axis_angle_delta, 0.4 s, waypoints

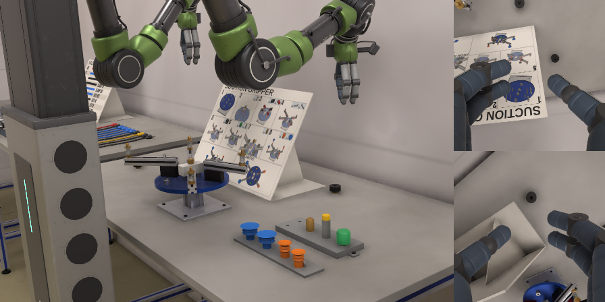R 601 -120 258, 2 1 -100, -48 -88 -2, 37, tips 0 -27 145, 12 26 147, -12 26 146. L 426 350 349, 0 0 -100, 26 97 0, 36, tips 0 27 145, 12 -26 147, -12 -26 147. Base. Camera -432 -1128 490, 53 81 -25, 83 -56 -5

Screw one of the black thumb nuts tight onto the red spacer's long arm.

right position: -1.7 1.4 -17.9; rotation: -0.28 0.64 -0.72 1.3; gripper: 3.7; thumb: 0.0 0.0 0.0; index: 0.0 0.0 0.0; middle: 0.0 0.0 0.0
left position: 0.0 0.0 0.0; gripper: 3.6; thumb: 0.0 0.0 0.0; index: 0.0 0.0 0.0; middle: 0.0 0.0 0.0
base: 0.0 0.0 0.0
